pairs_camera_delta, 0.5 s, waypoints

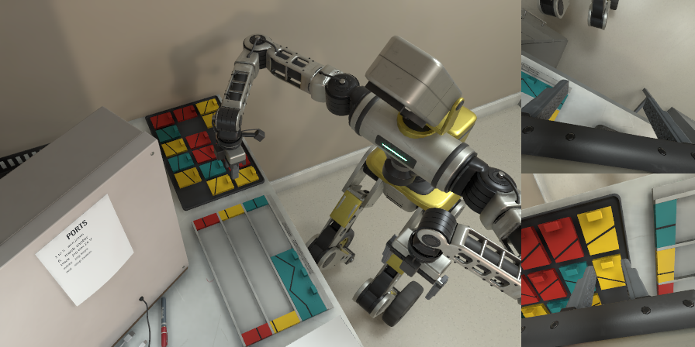R -85 -13 1399, -1 62 79, 41 72 -56, 38. L 332 230 1060, -1 61 80, 69 58 -43, 110. Base. Camera 1176, 1 -61 -80

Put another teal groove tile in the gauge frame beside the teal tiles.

R: position x=-39 y=-40 z=+44 rotation rx=+0.2 ry=-0.1 rz=+0.1 | L: position x=+0 y=+0 z=+0 rotation rx=-0.1 ry=+0.0 rz=+0.0 | base forward=+0 left=+0 turn_left=+0.0
